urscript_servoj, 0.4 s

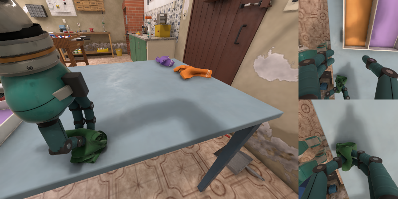R joints 101 22 -93 101 -97 72 -69, 366 63 54, 12 -2 -99, 98 -18 12, 5, tips 0 -11 144, 12 11 145, -12 12 146. L joints 119 75 -124 117 -76 57 53, 398 271 118, 0 0 -100, 100 0 0, 69, tips 0 44 145, 12 -43 147, -12 -43 147. Torso joints 482. Base. Head -17 34. Camera 193 -26 235, 79 -24 -57, -30 -95 0
servoj([1.7677, 0.3811, -1.6229, 1.7586, -1.6882, 1.2557, -1.1976]) # right
rq_move(244) # right
set_thumb([0.000, -0.011, 0.144]) # right
set_index([0.012, 0.011, 0.145]) # right
set_middle([-0.012, 0.012, 0.146]) # right
servoj([2.0779, 1.3078, -2.1597, 2.0477, -1.3290, 0.9956, 0.9275]) # left
rq_move(115) # left
set_thumb([0.000, 0.044, 0.145]) # left
set_index([0.012, -0.043, 0.147]) # left
set_middle([-0.012, -0.043, 0.147]) # left
set_torso([0.482])
set_base([0.000, 0.000, 0.0000])
set_head([-0.3015, 0.6012])

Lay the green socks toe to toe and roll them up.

servoj([1.7876, 0.3315, -1.6939, 1.8274, -1.8364, 1.2571, -1.0595]) # right
rq_move(255) # right
set_thumb([0.000, -0.007, 0.142]) # right
set_index([0.012, 0.007, 0.144]) # right
set_middle([-0.012, 0.007, 0.144]) # right
rq_move(114) # left
set_head([-0.3004, 0.5986])
